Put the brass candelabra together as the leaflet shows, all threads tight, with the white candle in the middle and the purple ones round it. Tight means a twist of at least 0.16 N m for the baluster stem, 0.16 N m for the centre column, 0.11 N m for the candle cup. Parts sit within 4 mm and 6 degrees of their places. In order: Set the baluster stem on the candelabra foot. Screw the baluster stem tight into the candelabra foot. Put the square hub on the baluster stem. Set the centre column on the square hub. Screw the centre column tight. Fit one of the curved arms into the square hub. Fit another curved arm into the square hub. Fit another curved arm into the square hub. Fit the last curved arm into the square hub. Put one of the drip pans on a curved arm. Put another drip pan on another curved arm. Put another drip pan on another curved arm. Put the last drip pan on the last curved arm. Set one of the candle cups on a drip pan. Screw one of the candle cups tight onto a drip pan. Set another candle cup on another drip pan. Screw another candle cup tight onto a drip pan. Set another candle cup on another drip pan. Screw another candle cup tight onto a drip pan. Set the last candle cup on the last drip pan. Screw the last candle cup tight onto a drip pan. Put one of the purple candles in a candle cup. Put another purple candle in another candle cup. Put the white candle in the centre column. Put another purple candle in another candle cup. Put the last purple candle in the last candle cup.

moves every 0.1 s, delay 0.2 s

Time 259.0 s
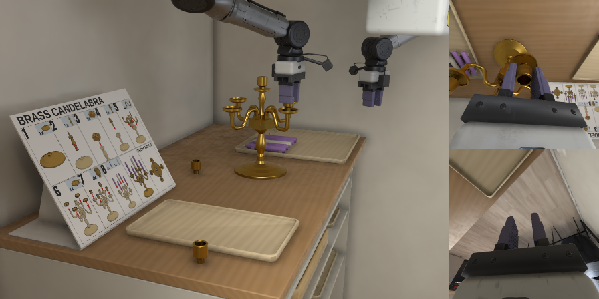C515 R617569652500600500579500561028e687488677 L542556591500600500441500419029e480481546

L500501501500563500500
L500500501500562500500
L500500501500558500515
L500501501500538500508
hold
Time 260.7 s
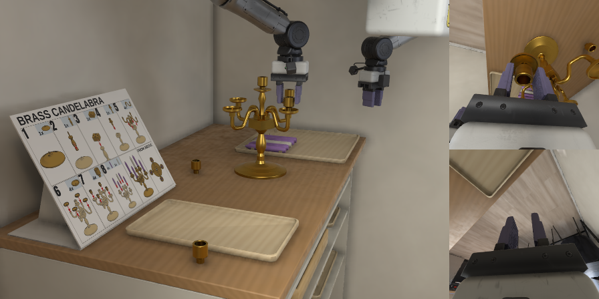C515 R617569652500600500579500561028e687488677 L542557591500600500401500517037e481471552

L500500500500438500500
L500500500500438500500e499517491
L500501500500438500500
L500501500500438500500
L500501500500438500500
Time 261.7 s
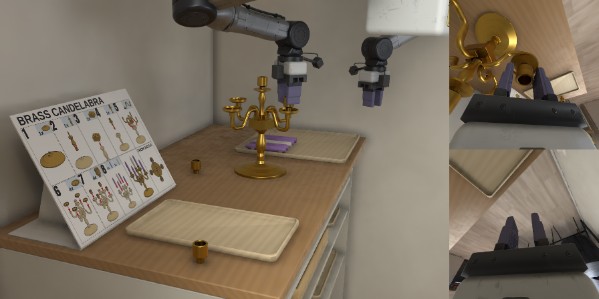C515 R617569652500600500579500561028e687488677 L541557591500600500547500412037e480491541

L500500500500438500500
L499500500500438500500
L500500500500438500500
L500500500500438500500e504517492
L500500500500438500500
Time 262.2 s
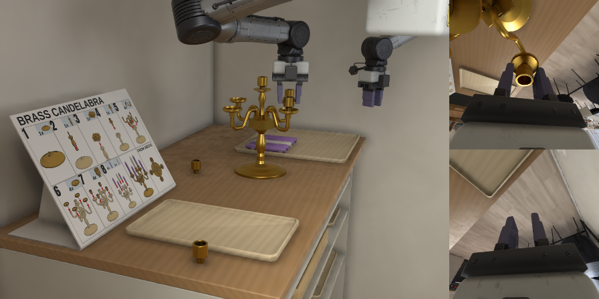C515 R617569652500600500579500561028e687488677 L541557591500600500600500505037e482500537

L500501500500438500500
L500501500500442500487
L500500500501462500500e504510495
L500500500
L500500500500498500500
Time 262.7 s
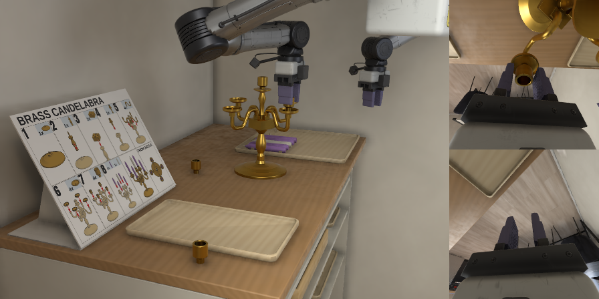C515 R617569652500600500579500561028e687488677 L542557591500600499541500591037e485510533

hold
hold
L500500500500504500500
L500500500500525500500
L500500500500548500500
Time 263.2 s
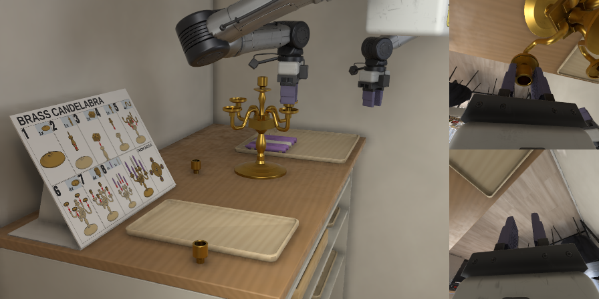C515 R617569652500600500579500561028e687488677 L542557591500600500528500596029e485511532

L500500500500560500500e493480508
L500500500500562500500
L500500500500562500500
L500500500500562500500
L500500500500562500500e495480509
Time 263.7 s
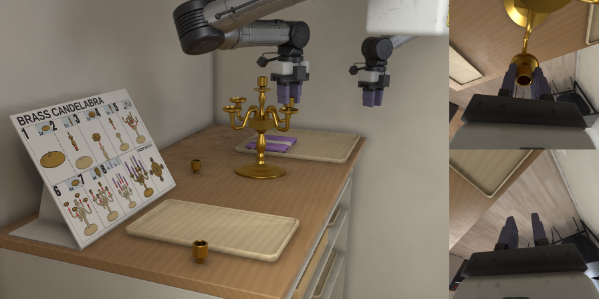C515 R617569652500600500579500561028e687488677 L542557591500600500588500547029e482504535

L500500500500563500500
L500500500500563500500
L500500500500562500500
L500500500500562500500
L500500500499562500500e499480511
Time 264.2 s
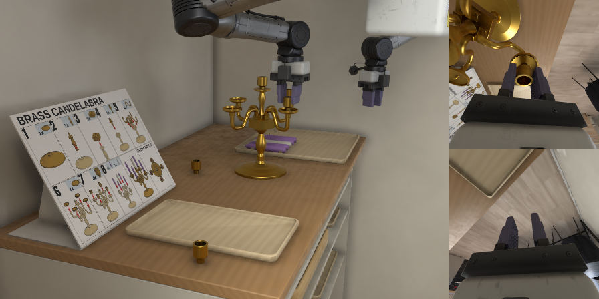C515 R617569652500600500579500561028e687488677 L542557591500600500581500441029e480494539

L500500500499563500500
L500500500500562500500
L500501500500562500500
L500500501500562500500e501480511
L500500501500562500500
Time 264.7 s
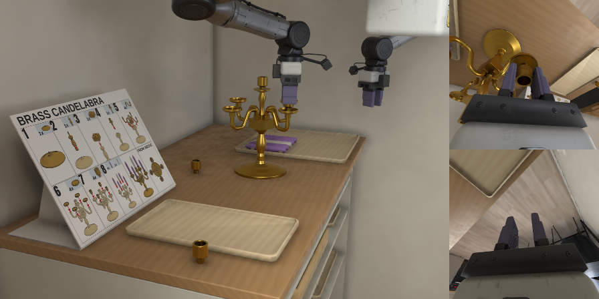C515 R617569652500600500579500561028e687488677 L542557591500600500482500402029e480485544

L499500501500563500500
L499500501500563500500
L500500501500562500500
L500500501500562500500e504479512
L500500501500558500515
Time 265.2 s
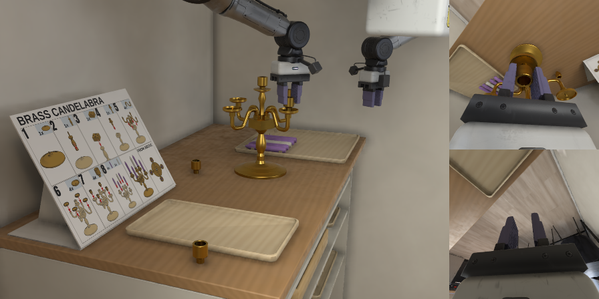C515 R617569652500600500579500561028e687488677 L542557591500600500403500474029e481475550

L500500501500538500508
hold
hold
hold
hold
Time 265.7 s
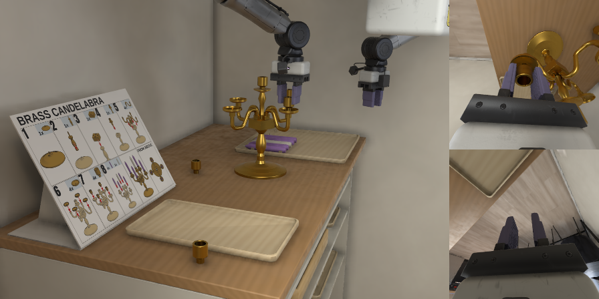C515 R617569652500600500579500561028e687488677 L542557591499600500413500549029e483468555

hold
hold
L500500500500476500500
L500500500500452500500
L500501499500440500500
L500501500500439500500
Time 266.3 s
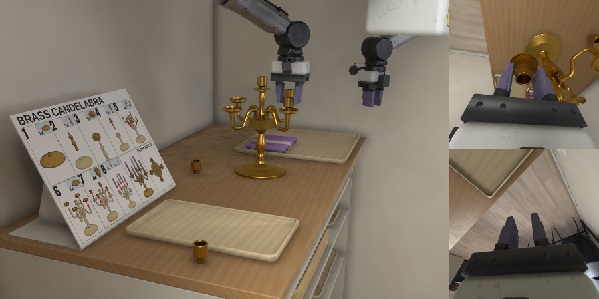C515 R617569652500600500579500561028e687488677 L542557591500600500404500529037e482469554

L500500500501439500500
L500500500501440500500e497515490
L500500499500440500500
L500500500500439500500
L500500500500439500500
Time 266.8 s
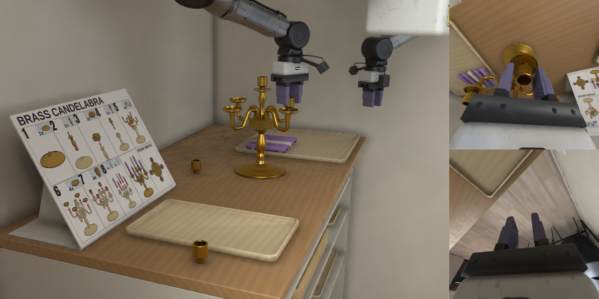C515 R617569652500600500579500561028e687488677 L542557591500600500430500429037e480479548

L500500500500439500500
L500500500500439500500
L500501500500440500500e501516492
L500501500500440500500
L500500501500439500500
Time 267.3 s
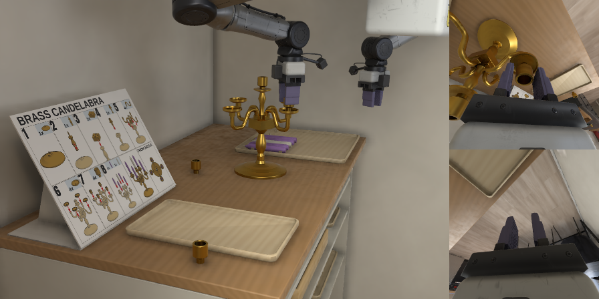C515 R617569652500600500579500561028e687488677 L542557591500600500531500405037e480489542

L500500500500439500500
L500500500500439500500e503517492
L500500500500440500500
L500500500500440500500
L501501500500440500500
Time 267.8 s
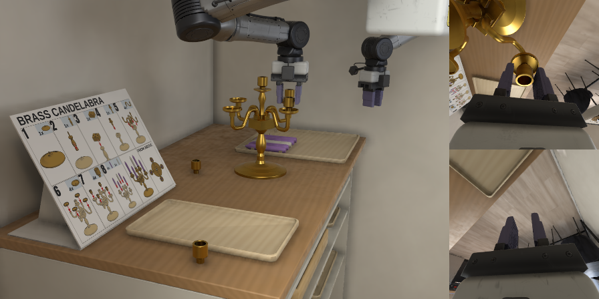C515 R617569652500600500579500561028e687488677 L542557591500600500599500485037e481498538

L500501500500439500500e505517493
L500500500501439500500
L500500500501439500500
L501500499500440500500e507518493
L500500500500440500500
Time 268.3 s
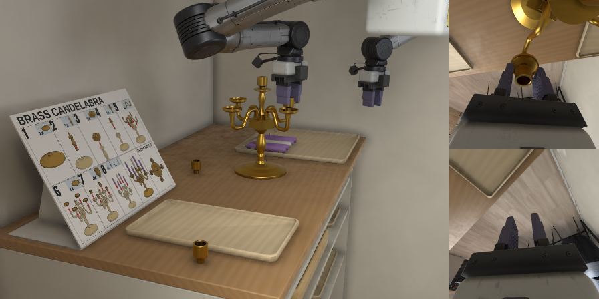C515 R617569652500600500579500561028e687488677 L542557591500600500559500581037e484507534

L499500501500440500500
L500501500500444500463e509517494
L500500500500464500500
L500500500500485500500
L500500500
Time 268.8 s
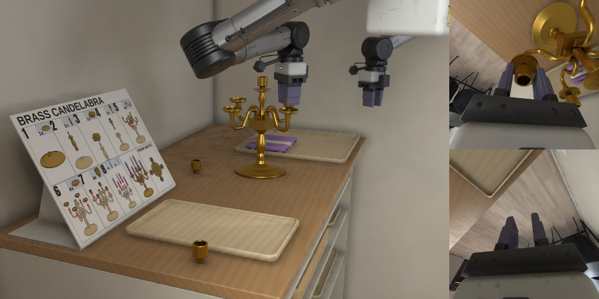C515 R618569652500600500579500561028e687488677 L542557591500600500461500592037e488517530

hold
hold
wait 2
L500500500500523500500
L500500500500547500500
L500500500500558500500e490480508
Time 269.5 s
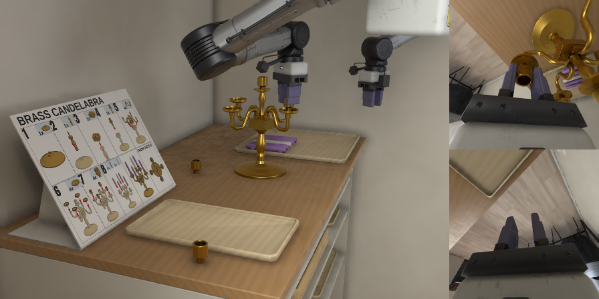C515 R617569652500600500579500561028e687488677 L542557591500600500456500590028e488518530

L500500500500557500500
L500500500500557500500
L500500500500557500500
L500500500499558500500e494481508
L500500500499558500500
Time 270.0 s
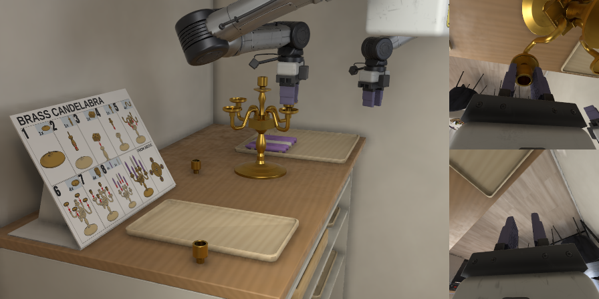C515 R617569652500600500579500561028e687488677 L542557591499600500546500589028e484510533

L500500500499557499500
L501500500500557499500
L500500500500558500500e495481508
L500500500500558500500
L500500500499558500500
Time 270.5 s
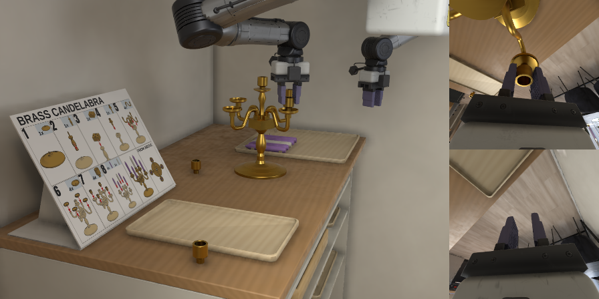C515 R617569652500600500579500561028e687488677 L542557591500600500600500506028e482501536

L501501500499558500500
L501501500499557500500e498482510
L500501500499557499500
L500500500499558499500
L500501500499558499500
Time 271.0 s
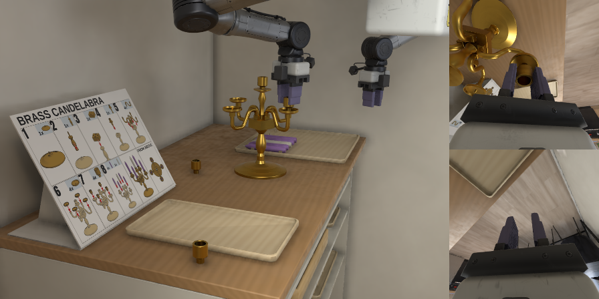C515 R617569652500600500579500561028e687488677 L542557591499600500555501417028e480492541

L500501500499558500500
L500501500499557500500e500481510
L500501500499557499500
L500501500499556499500
L500501500500548500500
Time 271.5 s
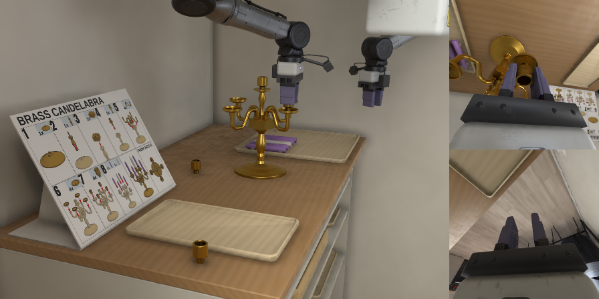C515 R617569652500600500579500561028e687488677 L542557591499600500456500410028e480483546

L500501500500539500500
L500500501500533500500
L500500501500533500500
L502500502500534499500
L502500501500532499500
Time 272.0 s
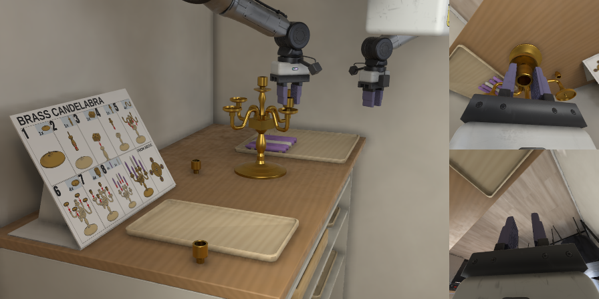C515 R617569652500600500579500561028e687488677 L541557591499600499405499468029e481476550

L502500500500521499500
L501500500
hold
hold
L501500500501507500500e500494502
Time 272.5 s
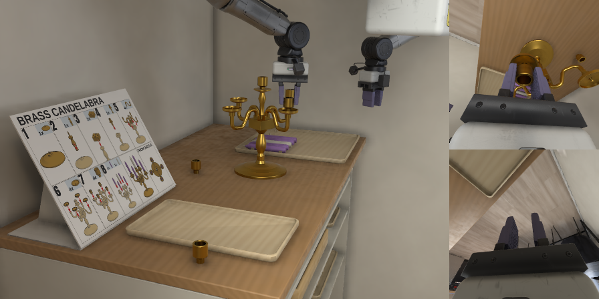C515 R617569652500600500579500561028e687488677 L541557591500600499400500510029e481472552

L501500500501512500500
L501500501500511499500
hold
hold
hold
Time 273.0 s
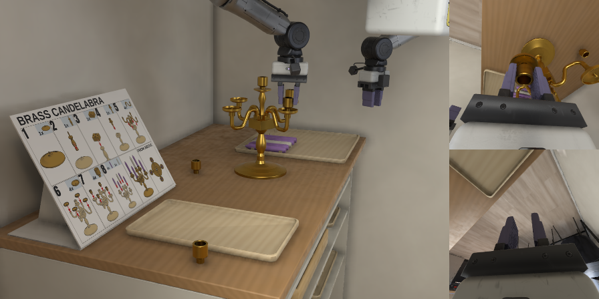C515 R617569652500600500579500561028e687488677 L541557591499600500402499519029e482470553

L502501500500502499514
L502501500500502499509
hold
hold
hold
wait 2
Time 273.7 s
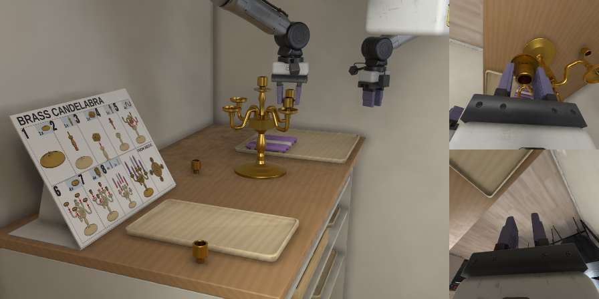C515 R618569652500600500579500561028e687488677 L542557591500600500402500521037e482470553

hold
hold
L500499500
R500499500e500502500 Le499501499
Re502505500 L500499500e499503498
Re504508500 Le499504497
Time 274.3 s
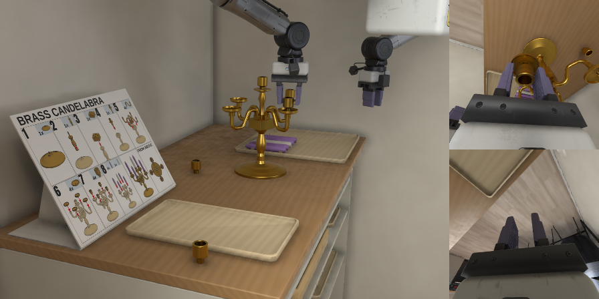C515 R617569652500600500579500561028e687488677 L542557591500600500402500522037e482470553

Re504510500 L500499500e499504497
Re504511500 Le498505497
Re504511499 Le499505497
R500500500e504510499 Le499504497
Re503509500 L500501500e499505498
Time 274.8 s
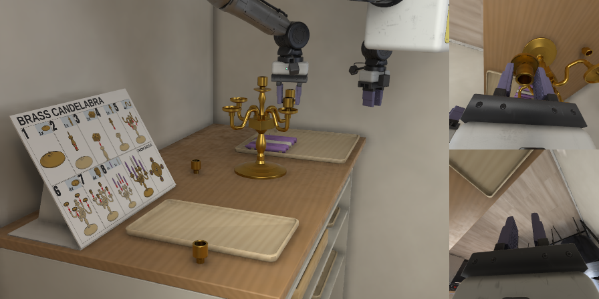C515 R617569652500600500579500561028e689492677 L542557591500600500402500522037e481472552

R500501500
hold
hold
hold
hold
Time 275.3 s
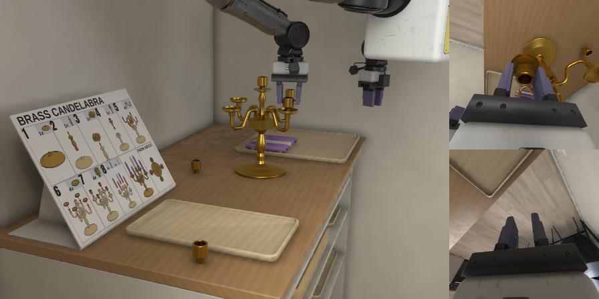C515 R617569652500600500579500561028e690495677 L542557591500600500402500522037e481474550

L500498500500500500508
L499484500
L495471498501498500500
L477473489500491500500
L458486478500483500500
L448502469500474500500
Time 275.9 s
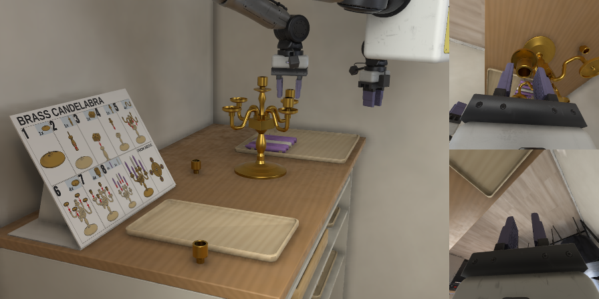C515 R618569652500600500579500561028e690495677 L541551591500600500402500521042e481470548

L449513465500466500500
L453520463499462500500
L455523461500461500500e497526429
L457524458500461501500e503526432
L460525455500462501500e509527432
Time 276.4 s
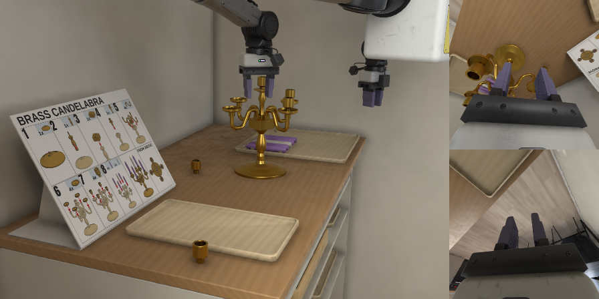C515 R618569652500600500579500561028e690495677 L517552576500600500404500472045e473472515

Re500500500 L463525454500462501500e514524435
L466526452499462500500
L469525450500462500500
L472526448500462500500
L476525446500462500500
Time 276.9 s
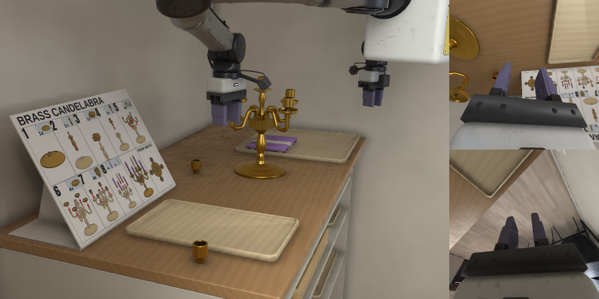C515 R617569652499600500579500561028e691496677 L497565552500600500444500417045e479485480

R500500500 L479525445500462501500
L482524443500462501500
L486523442500462500500
L490522441500462500500
L494522441499462500500
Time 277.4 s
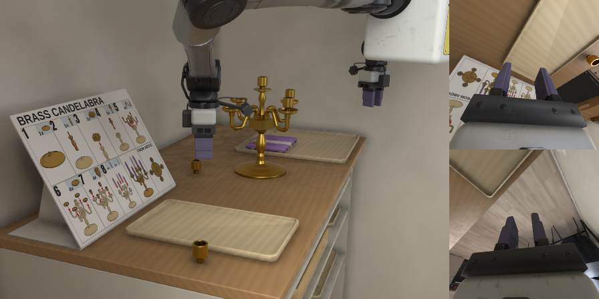C515 R617569652500600500579500561028e690496677 L485578524500600500510500401045e493488456

L497520440499463500500e524491475
L500519439500466500500e522489479
L504518438500474500500e522487482
L508517440500483500500e519488486
L511516447500492500500e512487491
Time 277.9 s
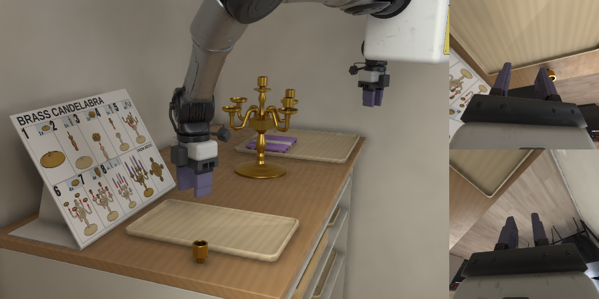C515 R617569652500600500579500561028e690496677 L482589493500600500570500429045e506484441

L511515457e504489497
L507514475e495495504
L503513491e491503507
L500508500e493503505
hold
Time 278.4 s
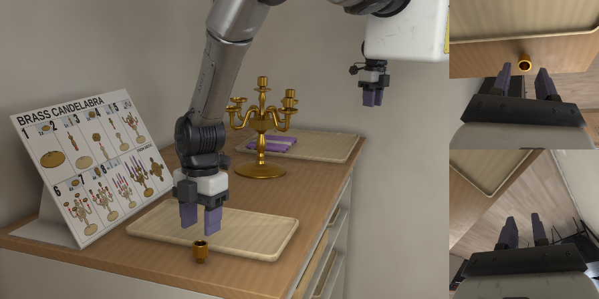C515 R617569652500600500579500561028e690495677 L486597468500600500580500441045e510479438

L500500500
L500501500
hold
hold
hold
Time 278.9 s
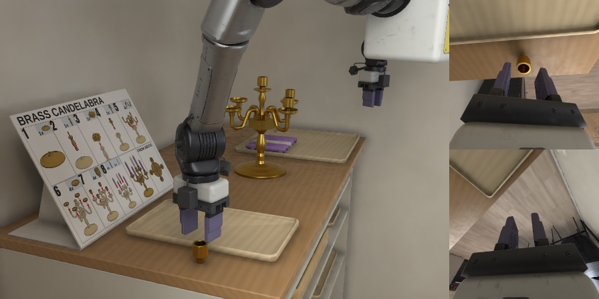C515 R617569652500600500579500561028e690495677 L486599468500600500580500440045e509480439

L499510499
L498519498
Re500501500 L498520499e481510516
L499515499
L500508500
L500502500
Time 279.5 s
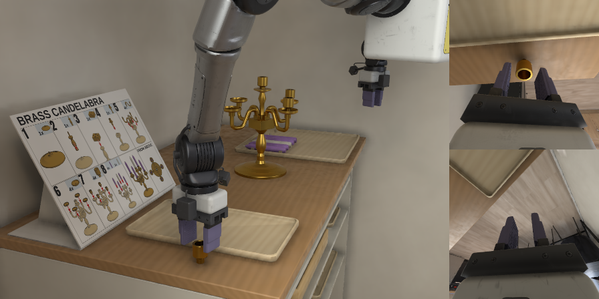C515 R617569652500600500579500561028e690495677 L486605468500600500580500440045e504483443

L500500500
L500500500500500500460
L500500500500500500460
L500500500500500500460
hold
L500500500500500500464
